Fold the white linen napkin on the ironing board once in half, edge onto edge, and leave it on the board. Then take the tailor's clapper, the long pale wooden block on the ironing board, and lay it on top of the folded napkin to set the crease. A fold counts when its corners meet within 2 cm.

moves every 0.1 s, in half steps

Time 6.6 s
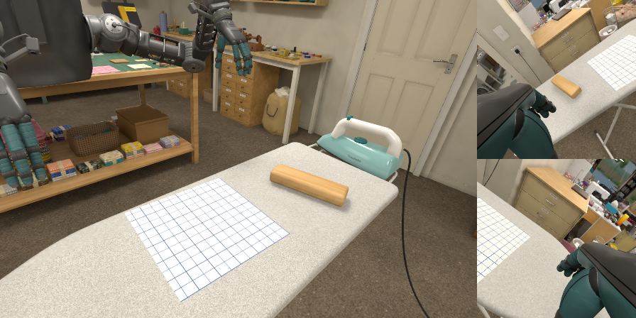C529 R416565347499600500568501427096t515488623i521606624m504606625r487607622e312543359 L495547471499600500431499573096t515512623i521394624m504394625r487393622e454554556

hold
B504500501
B515500503
B529500507
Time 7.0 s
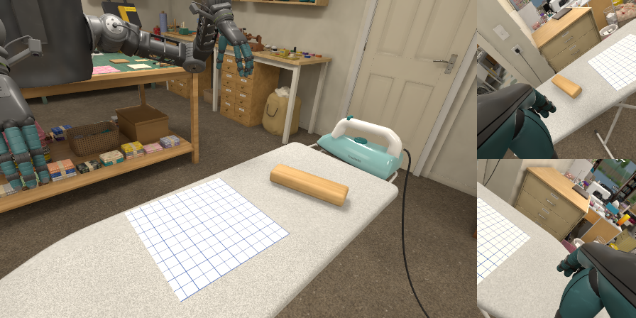C529 R419566345499600500568501427096t515488623i521606624m504606625r487607622e315543357 L497548470499600500431499572096t515512623i521394624m504394625r487393622e455554554

B543500510
B553499512
B559499513
B560498513
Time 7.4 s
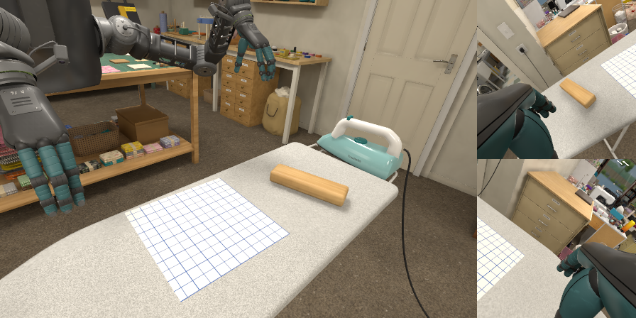C529 R441565331499600500571501430096t515488623i521606624m504606625r487607622e334543341 L514547458499600500428500570096t515512623i521394624m504394625r487393622e467554543

B558497513
B552498512
B542498510
B529498507
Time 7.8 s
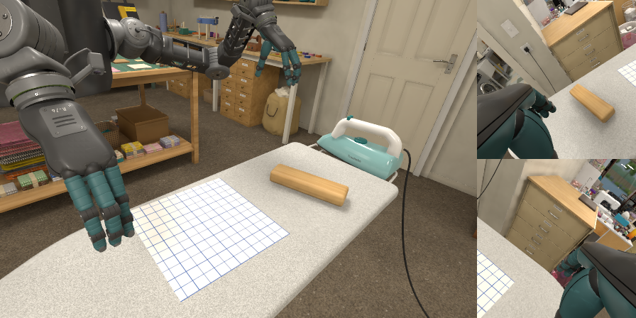C529 R460565318499600500573500432096t515488623i521606624m504606625r487607622e354543324 L529547448499600500426500567096t515512623i521394624m504394625r487393622e480554530

B515499503
hold
hold
hold
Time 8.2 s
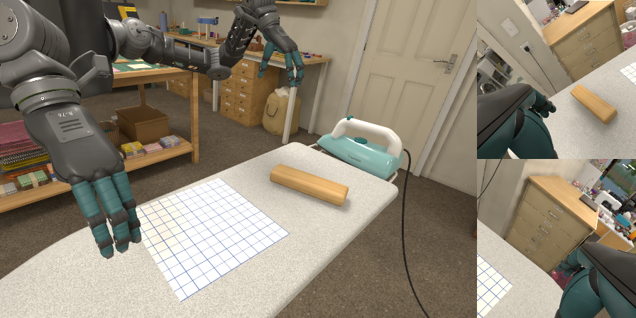C529 R461565317499600500574501432096t515488623i521606624m504606625r487607622e357543321 L530547448499600500426499567096t515512623i521394624m504394625r487393622e482554528

hold
hold
hold
hold
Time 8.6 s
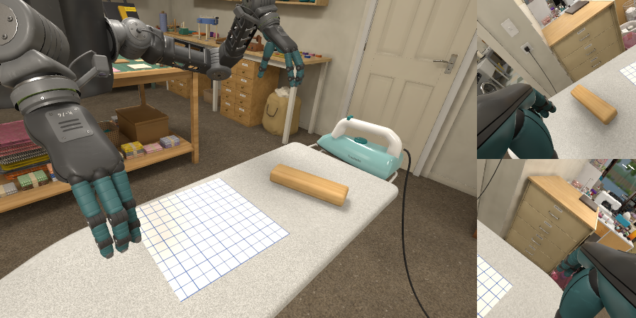C529 R461565317499600500574501432096t515488623i521606624m504606625r487607622e357543321 L530547448499600500426499567096t515512623i521394624m504394625r487393622e482554528

hold
Li499500500m500508500r500503501
Li497500500m500530494r500525500
Li495500500m501552474r501555484
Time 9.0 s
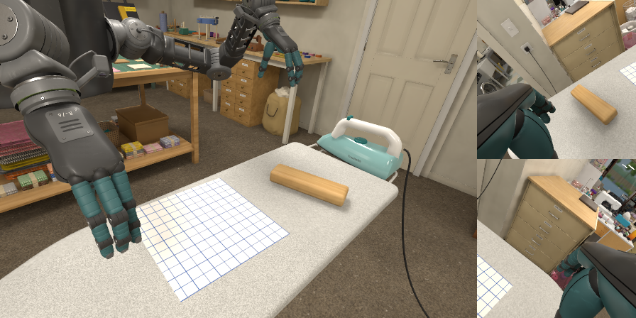C529 R461565317499600500574501432096t515488623i521606624m504606625r487607622e357543321 L530547447499600500426499567096t515512623i520394624m504407624r487402623e482554528

Li495500500m502550454r502557458
Lm502528459r502535447
Lm501508477r501509466
Lr501501486
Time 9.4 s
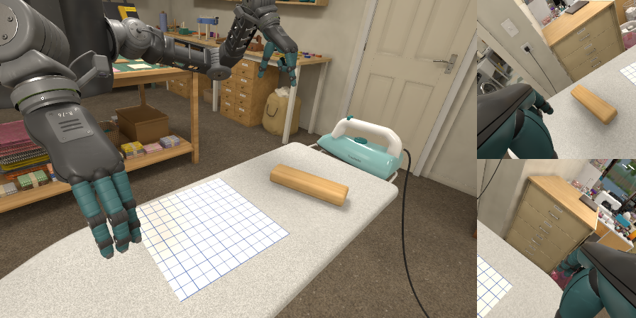C529 R461565317499600500574501432096t515488623i521606624m504606625r487607622e357543321 L530547447499600500426499567072t515512623i515395624m506456576r489459569e482554528

Lm500500498r501501496
hold
hold
hold
Ri498500500m500487500r500495501
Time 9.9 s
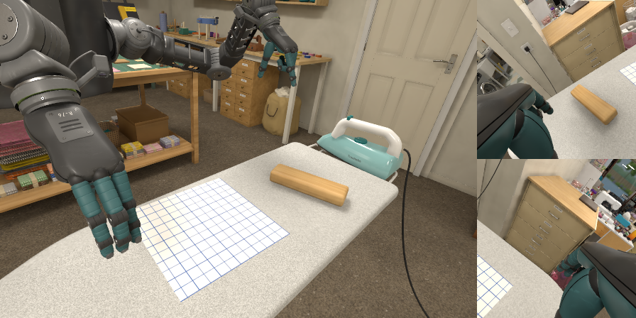C529 R461565317499600500574501432096t515488623i521606624m504606625r487607622e357543321 L530547447499600500426499567072t515512623i515395624m506456575r490460567e482554528

Ri496500500m500461491r500472499
Ri495500500m501444468r501440477
Rm502456454r502443452
Ri498500500m502480462r506470453
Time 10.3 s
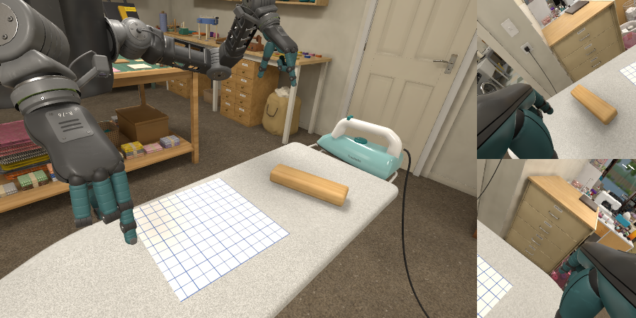C529 R461565317499600500574501432072t515488623i516604624m505545586r490541586e357543321 L530547447499600500426499567072t515512623i515395624m506456575r490460567e482554528

Rm501495481r502494470
Rr500500490
Rr500500495
Rm500500499
hold
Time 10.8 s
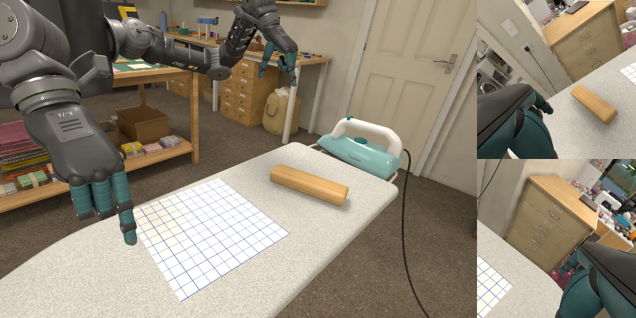C529 R461565317499600500574501432072t515488623i515606624m506543574r490540566e357543321 L530547447499600500426499567072t515512623i515395624m506456575r490460567e482554528

hold
hold
R494506519501502502500t500511502i500489502 L485512486500502500500t500489502i500517502
R488514540503504501500 L470528468503504501500
R482524559503504501500t500513501i500486501 L454542452503504503500t500487501i500514501
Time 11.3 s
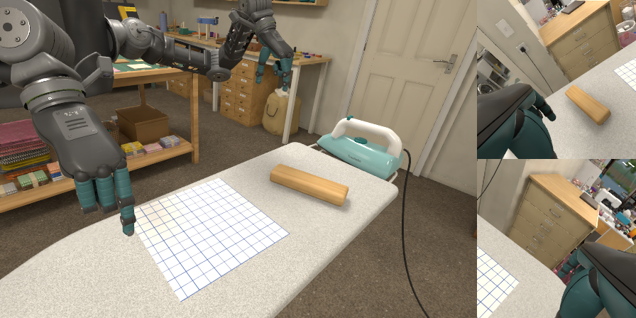C529 R460566321499600501573501431059t515496625i515596626m506543574r490540566e357543321 L527550444499600500427499568056t515504625i515409626m506456575r490460567e482556528

R479528568503504503500t500510500i500489500 L445548445503504503500t500490500i500508500
R479530575503504503500t500509499i500490499 L442552442503506503500t500491499i500503499
R479530575503506503500t500507499i500497499 L444554441503506503500t500493499i500503499
R478532573503506503500t500503500i500498500 L444554441503506501500t500492500i501510500m500500499r500500499
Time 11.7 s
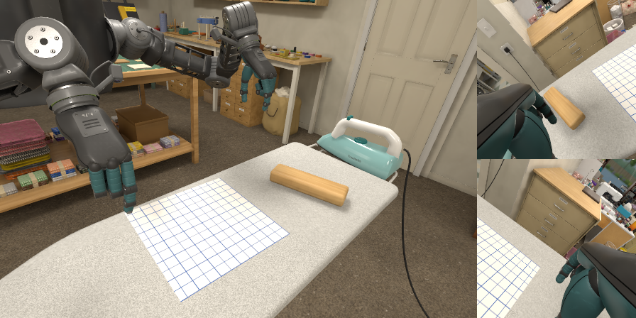C529 R455573339497600503570504428040t515509624i515584625m506543574r490540566e357547321 L513563431496600504430495571039t515491624i515416625m506456575r490460567e483561522

R478534573503506503500t500502500i500496500 L445556443503506501500t500498500i500501500
R478536573504504505500t500508500i500489500m500500498r500500498 L445558443503506503500
R480538572504504505500t500504500i500496500m500500499r500500499e517528513 L445560445503504503500
R481542570505506503500t500499500i500504500m500500501r500500501 L448562446501504504500i500499500
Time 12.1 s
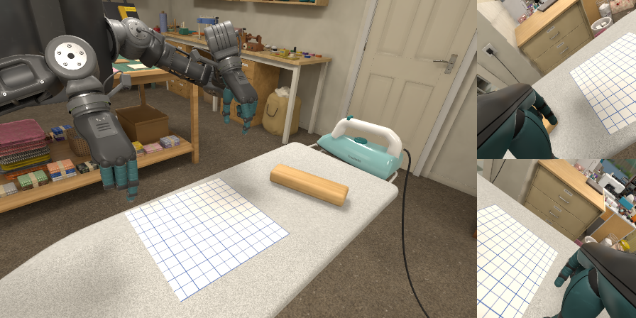C529 R450581354495600506567508426032t515514624i515577625m506543573r490540565e360551324 L501575419495600506433492574038t515489624i515417625m506456574r490460566e483568514

R481546568505506503500r500500501e514516510 L450564447501506504500
R479550564503504503500m500500501e515502508 L451568449503506503500
R483552556503504503500e516506509 L454572452503506501500
R486554547503504503500e515502508 L464570462503506501500
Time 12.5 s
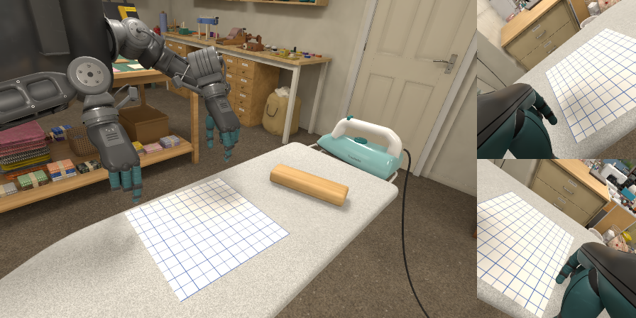C529 R446592368493599508564511424038t515511624i515583625m506543574r490540566e363554326 L490590408493599509436489576038t515490624i515417625m506456574r490460566e481576507

R489554537503504503500e510500505 L473564471
R494544521 L483554482501502502500
R499536509 L491542492
R499520503 L497522499
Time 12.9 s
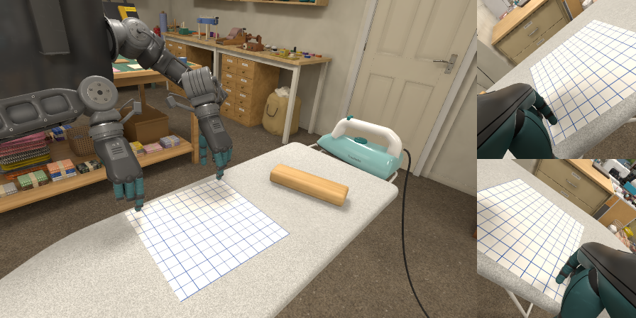C529 R445601372492599509562512423038t515511624i515583625m506543574r490540566e364555327 L487600405492599510438488577038t515490624i515417625m506456574r490460566e478580505

R501506502
hold
hold
R500502500 L500502500
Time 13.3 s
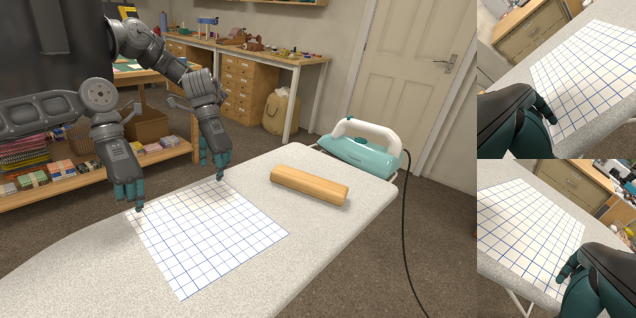C529 R445602372492599510563512423038t515511624i515583625m506543574r490540566e364556327 L487601405492599509438488577038t515490624i515417625m506456574r490460566e478580506

R497510499 L498510501
R497518499499500498500 L498520501
R498518501 L498518501
R499514503 L498514501
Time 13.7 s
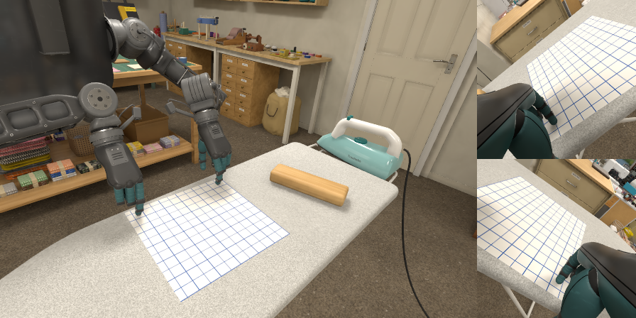C529 R445604372493599509563511423038t515511624i515582625m506543574r490540566e363557327 L487604405492599509438488577038t515490624i515417625m506456574r490460566e477581506

L501508502
R499508503 L499508503
R497506503i500502501 Li500498501
hold
Ri501503501 L499506503i500497501
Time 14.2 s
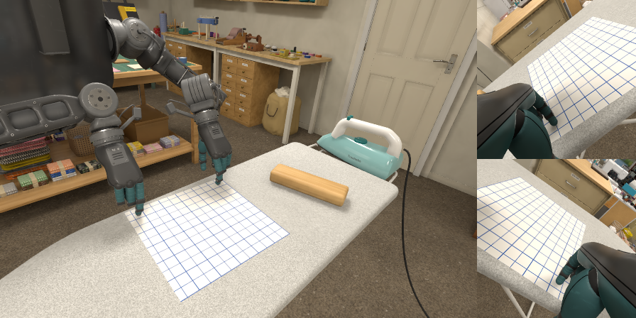C529 R445604372494599509563510423037t515510624i515581626m506543574r490540566e363557327 L487604405493599508438489577037t515490624i515419626m506456574r490460566e477581507

hold
Li500496500
Ri501503500
L497508503
R492506503501498504500i501504500 L490506508503498501500i500495500
R487506505501496504500 L483506512503494501500
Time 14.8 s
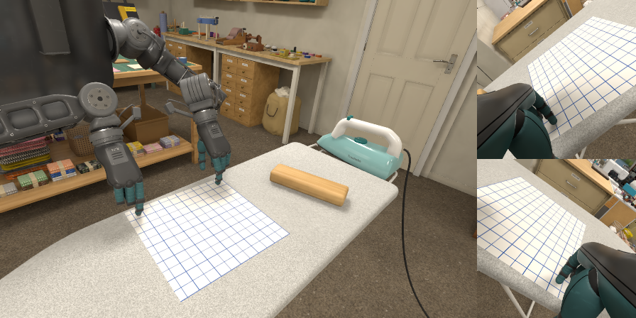C529 R445604372493599508563511423038t515510624i515584626m506543574r490540566e363557327 L486604406493599508437489577039t515489624i515415625m506456574r490460566e477581507

R481504506501492502500 L474504517503494501500
R477506506501492502500i500501500 L468504519503494501500i500501500
R479506507501494502500i499498500 L470504519503494501500i500504500
R483504506503496501500 L477504514503494501500i501505500
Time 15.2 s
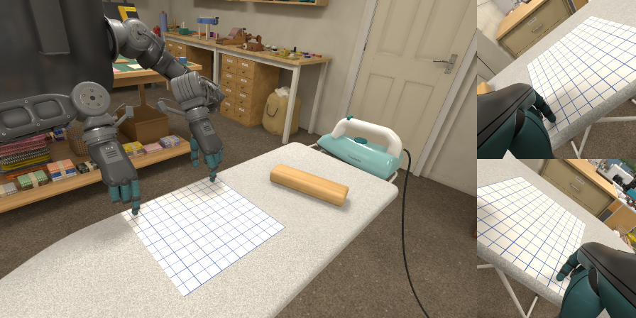C529 R441604373493599508567510426041t515510624i515588625m506543574r490540566e361556326 L481604409493599508433489573041t515490624i514412625m506456574r490460566e476582509

R489504504i499495500 Li501506500
R492504503501498504500i500494500 Li501506500
hold
R498504501501500502500i500495500 Li501505500
Li500504500
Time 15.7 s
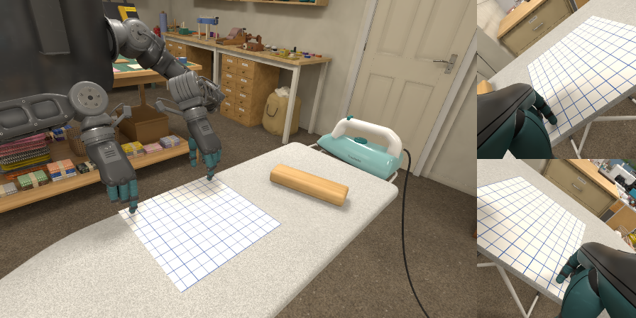C529 R440604373493599508568511427038t515510624i515584625m506543574r490540566e360556325 L480604409493599509432489573038t515490624i515417625m506456574r490460566e475582509

R496504501i500496500
R495506504 L495504504
Li500502501
R494506506 L496506506
R492506507 L496506506
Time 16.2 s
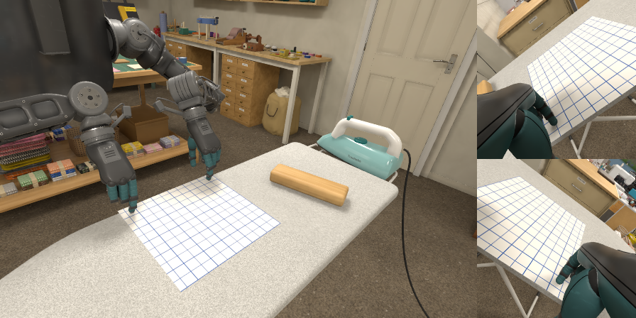C529 R440604373493599508568511427038t515511624i515583625m506543574r490540566e360556325 L480604409493599508432489573037t515489624i515418626m506456574r490460566e475582510

Li500501500
hold
Ri501497500
hold
R495504504t500505500i501493500 Lt500494500i500506500
R495498504496500495500t500510500i500494500 L496500506496500495500t500496500i501504500
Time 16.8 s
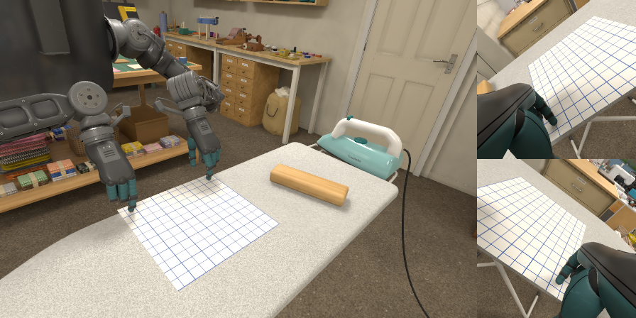C529 R440604374493599508568510427033t515513624i515579625m506543574r490540566e360556325 L479604410493599508432490573034t515487624i515419626m506456574r490460566e475582510

R496492506488500489500t500504500 L494494506488500489500t501484498i502517498m500500498r500499498
R497488505482500485500t500503500i500495500e509482497 L495490504482500485500t502469493i503530492m500500497r500500497
R501490502479500482500t500499500i500499500e516466497 L503492501479500482500t504460486i505538485m500500497r500500497
R504496499476500479500t500510499i501490499m500500499r500500499e522454497 L504498499476500479500t499508502i498490502m500500502r500500502
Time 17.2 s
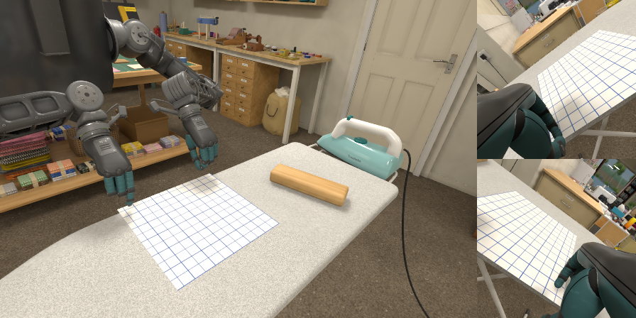C529 R440602374506600494568491427027t515517624i515575625m506543574r490540566e361553325 L480602410506600494432508573000t517459619i518449619m506456571r490460563e473581517

R502504499475500475500t500503500i500498500m500501500r499500500e525454500 L501504497473500475500m500500502
R502512499473500475500t501512498i501488498m500500499r500500499e534456506 L499510498472500474500m500500502
R502512499473500475500t499498500i499503500m500500501r500500501e543458515 L501512497472500474500m500500501
R504512499473500475500i499504501e554448522 L503514497472500474500
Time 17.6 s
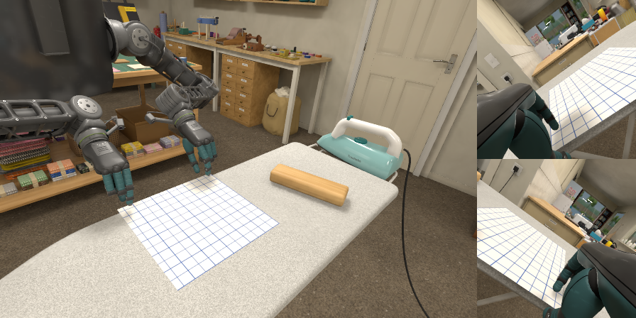C529 R441604373524594474564465432017t515524624i515569625m506544574r490540566e369543326 L481604409524593474436535568022t515479624i515427625m506456574r490460566e468581527

R504514499473500475500t499494501e572430539 L503514497472500474500m500500501
R502514499473500475500e587418557 L502512499473500475500
R502514499473500475500t500499500e591432575 L502512499473500475500
R503512497475502475500e579460577 L505510496472500474500
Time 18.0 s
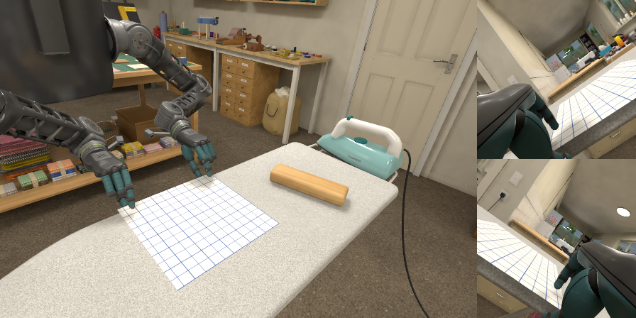C529 R442606371541580456555440442023t515520624i515573626m506544575r490540567e386528337 L481606408540580456445560559023t515480624i515427625m506456574r490460566e460582534

R506508494475502477500e564480571 L508506491475500475500
R506504492479502482500e547492558 L509504490478500480500
R508498493485500486500e531496540 L508500493484500484500
R505500496491500492500 L505500496
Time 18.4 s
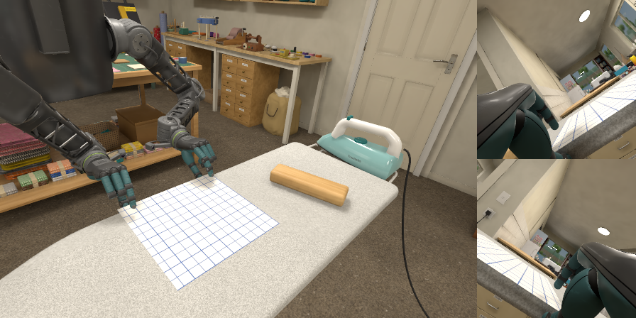C529 R444606369550568446546427450023t515520624i515573626m506544575r490540567e397525350 L483607406550568446454573550024t515480624i515427625m506456574r490460566e453587535

L503500497497500497500
hold
Lt500498500
hold
R503500497
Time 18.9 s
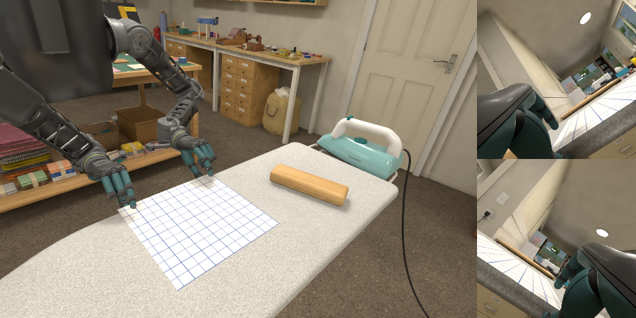C529 R444606369551567445546426451023t515520624i515573626m506544575r490540567e397525350 L483607406550567445454574549024t515481624i515427625m506456574r490460566e453587535

R504500494 Lt500497500
R506500494
R506500494 Lt500497500
R500500500t501501500 L501500497t500497500
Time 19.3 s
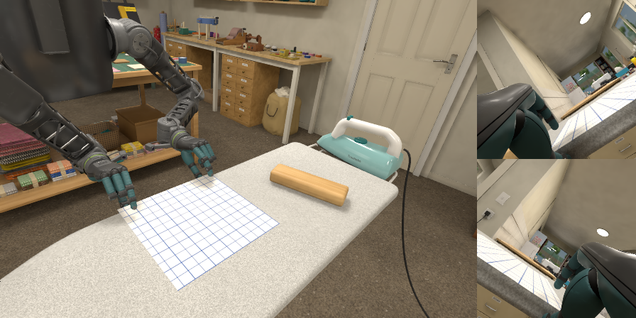C529 R444606369550567445546426451024t514519624i515573626m506544575r490540567e397525350 L483607406550567445454574549024t515480624i515427625m506456574r490460566e453587535

Lt500497500
R501500497t501502501
Lt501497500
hold
Rt500502500
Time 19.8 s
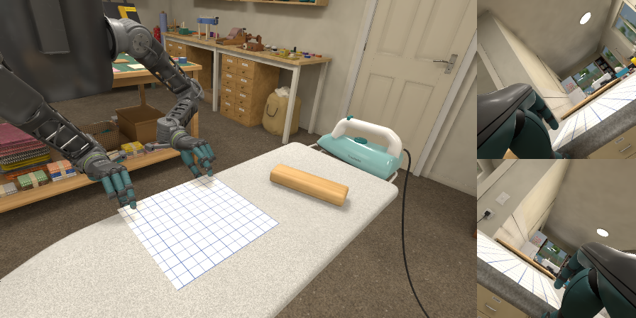C529 R444606369550567445546426451024t515520625i515573626m506544575r490540567e397525350 L483607406550567445455574549023t514480625i515427625m506456574r490460566e452587535

R502496499t500502499 L504494499
R502486499499500498500 L504484501
R504478499502500499500t500503499 L504476501t501497499
R506476498506500506500 L506472498506500506500t501496499
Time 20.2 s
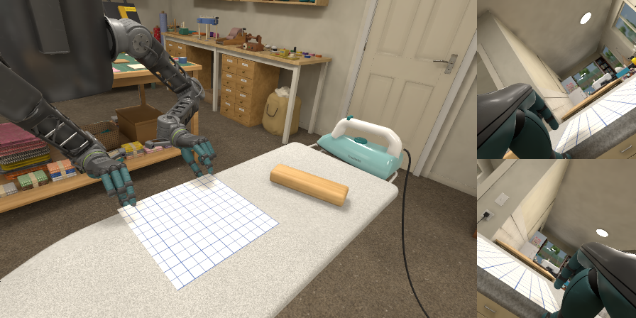C529 R444604369551567446545426451024t515520624i515573626m506544575r490540567e396523350 L483604406551567445454574549024t515480625i515427625m506456574r490460566e453586536

R506478494513500514500 L507476496515500514500
R508484491522500520500e461466460 L510484492522500520500
R509490489525500523500e452474451 L508494491525500523500t500501500
R508496491527500525500t500501500e450480453 L505500490527500525500t499502500
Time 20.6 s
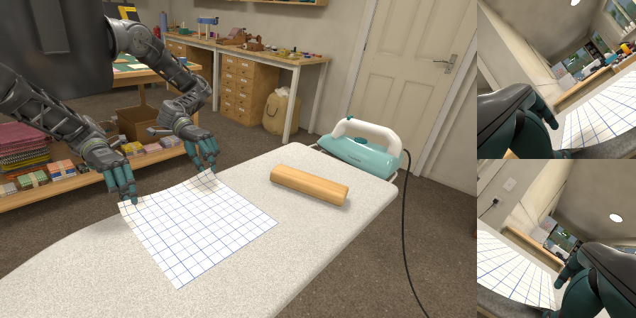C529 R445601368542578454553438442022t515522624i515573626m506544575r490540567e389516342 L484601405542578454447563557020t516477624i515427625m506456574r490460566e461582532

R509500490527500525500t500499500 L508504491528500526500
R509502490527498525500 L509504490528500526500
R508502491524498521500 L508502491524500521500t500501500
R504502494513500513500 L501502496515500512500
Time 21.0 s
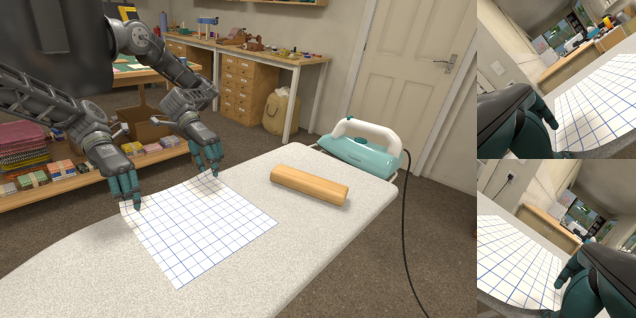C529 R447602367525593473563463432022t515521624i515573626m506544575r490540567e380512335 L486602404525593473437537568022t515479624i515427625m506456574r490460566e469582523

hold
R499500504 L499502503501500502500
hold
hold
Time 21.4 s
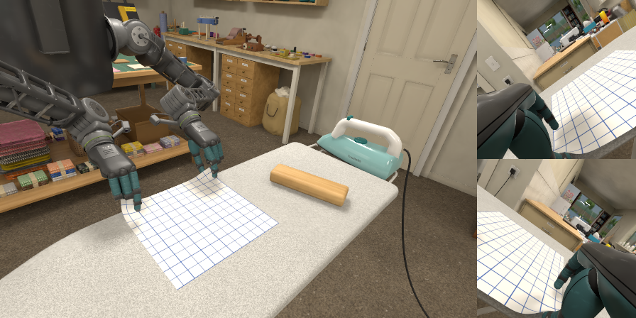C529 R446602367523594474564465431022t515521624i515573626m506544575r490540567e380512335 L485602404523594475436534569023t515479624i515427625m506456574r490460566e469582522

hold
hold
Rt500501501i500496500 L499500503t500499500i500501500
R497502503t500504501i500494500 L497500503t500496500i500504500
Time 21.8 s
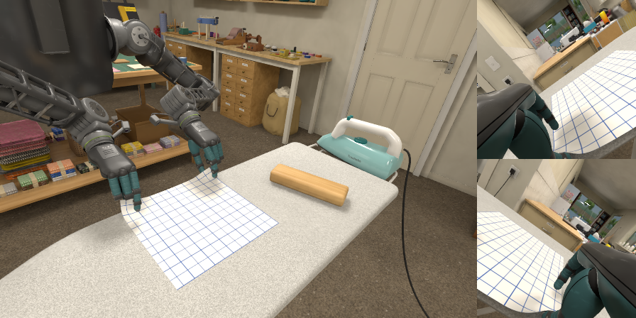C529 R447602367524594474564465431021t515522625i515571626m506544575r490540567e380512335 L485602404523594475436534569022t515479624i515427625m506456574r490460566e469582523

R495502504t500505500i500494500 L497500505
R495502504t500506500i500493500 L497500505t500497500i500504500
R497500503t500506500i500493500 L497500503t500497500i500504500
R497500505t500505500i501493500 L497502503i500504500
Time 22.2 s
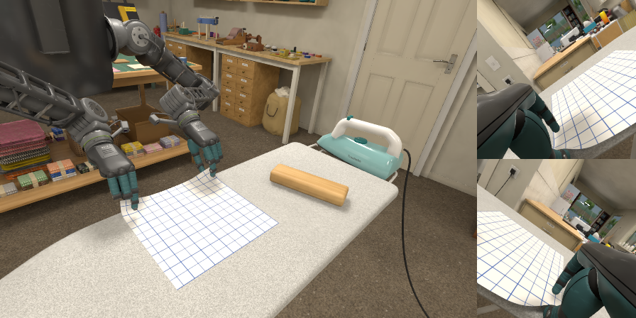C529 R446602368524594474564465431011t515528625i515564626m506544575r490540567e380512335 L485602405523594475436534569016t515475624i515431625m506456574r490460566e469582524

R497502505t500505500i501493500 L495502504t500497500i500504500
R496502506t500506500i501493500 L495500504t500497500i500504500
R495502504t500506500i501493500 L495502504t500497500i500504500
R497500503t500506499i501493499 L497502505t500497500i500504500
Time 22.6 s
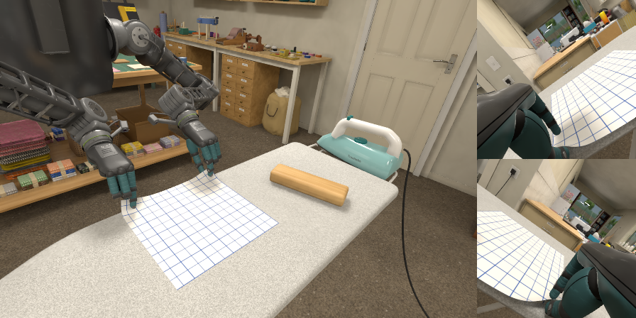C529 R445603369524594474564465431000t515535625i516555626m506544575r490540567e380513335 L484603405523594475436534569010t515471624i515436625m506456574r490460566e468581524

R497500503t500506499i501493498 L497502505t500497500i501504500
R496500506t500505500i501494498 L497500503t500497500i501504500
R496502506 L495500504t499502500i500504500
R497502503t500506500i500496499 Lt500503500i500504500
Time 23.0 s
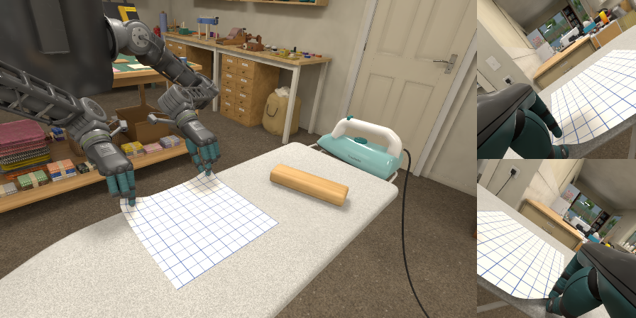C529 R444603370524594474563465431000t515538625i517552626m506544575r490540567e381513336 L483603407523594475436534569006t515470624i516442625m506456574r490460566e468581525

Rt500508499 L499500503i500504500
R500498500t500508499 Li501505500
R503494497503500501500t501507498m500500499r500500499 L501494497501500502500i501505500
R506488494506500504500t501511496i501490497m500500498r500500498 L504488492503500503500i501505500
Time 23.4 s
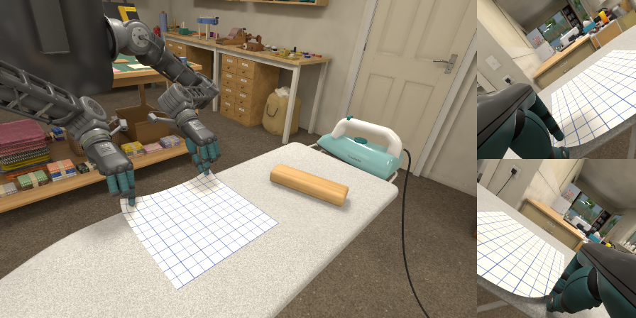C529 R444602370523594476564467431000t514540626i516553626m506544574r490540566e380512335 L483602406522594475436533569005t515472624i517447626m506456574r490460566e468581525

R511478488506500506500t502516494i503485495m500500497r500500497 L510480486506500506500i501505499
R516470484509500508500t502517494i503485494m500500497r500500497 L515472482509500508500i501505499e526496464
R519468481510500509500m500500497r500500497 L519468481511500509500t500497500i500502500
R519470481510500509500m500500497r500500497 L517470482512500511500t500492499i500505498m500500498r500500499
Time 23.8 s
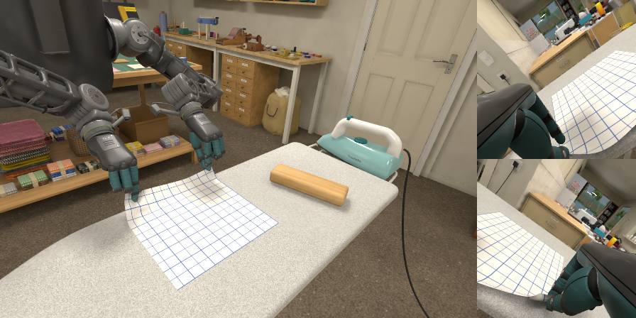C529 R447597367518597481565474429000t515540625i519552626m506544571r490540563e375508333 L485597403518597481434526571002t515471624i518452625m506456574r490460566e473580518

R513480487506498506500m500500497r500500497 L511480488t500495501i499498501m500501500r500500501
Rm500500497r500500497 Lt499496500m500500501r500500501
Rm500500497r500501497 Lt500496500m500500501
Rm500500497r500501497 Lt500494500
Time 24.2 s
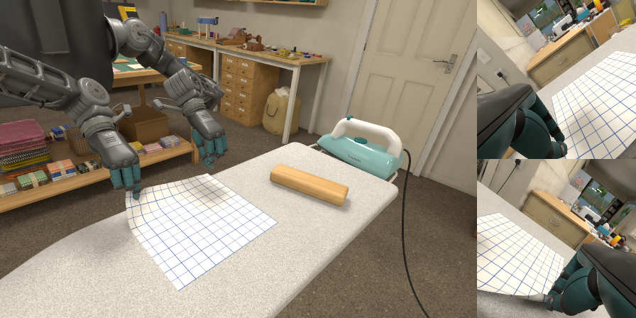C529 R448595366515598484567478429000t515541625i519552626m506544567r490541559e373506332 L487595402515598484434522571000t515465624i517450625m506457574r490460566e475581514

Rm500500497
Rr500501498 Lt500495500
Rm500501498 Lt500498500
Rr500502499 Lt500494498i501507498m500500499r500500499
Li501506498m500500497r500500497
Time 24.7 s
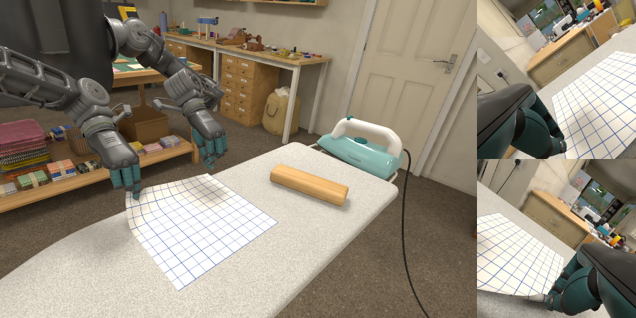C529 R448595366515597484567478429000t515541625i519552626m506545563r490543556e373507332 L487595402515598484434522571000t515461625i517449626m506456574r490460566e475581514

Lm500500497
Lm500500497r500500497
Lm500500497r500500497
L496498501497500497500t501497499i501502499m500500498r500500498
